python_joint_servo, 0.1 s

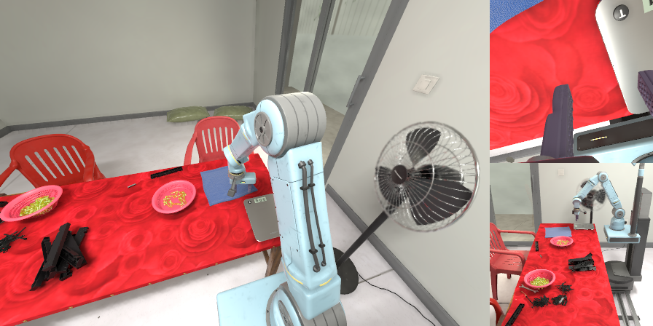R joints -5 23 4 116 -12 46 9, 492 68 135, 1 3 -100, -22 -98 -3, 49. Torso joints 441. Base. Camera 22 161 678, 74 -21 -63, -27 -96 0
arm.servo_j([-0.091, 0.407, 0.068, 2.029, -0.215, 0.811, 0.163])
arm.gripper.move(0.049)
torso.move(0.441)
base.move(0.000, 0.000, 0.000)

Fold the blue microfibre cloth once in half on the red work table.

arm.servo_j([-0.027, 0.488, 0.035, 1.972, -0.162, 0.772, 0.185])
arm.gripper.move(0.043)
